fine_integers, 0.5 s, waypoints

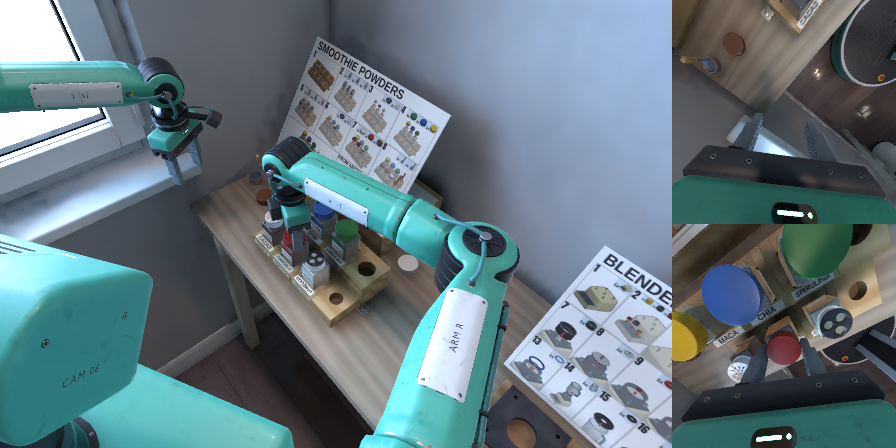R 591 68 908, -1 0 -100, -76 -65 1, 47. L 615 329 991, 0 0 -100, -100 -1 0, 62. Base. Camera 65 -219 1624, 62 22 -75, 36 -93 2
59114,6756,90760,28504,-13067,-88,4673,61523,32949,99079,22363,-22039,73,6163,0,0,0

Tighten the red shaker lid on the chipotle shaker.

59114,6769,90760,28531,-13025,-66,6173,61516,32960,99083,22368,-22045,62,6163,1,-2,0
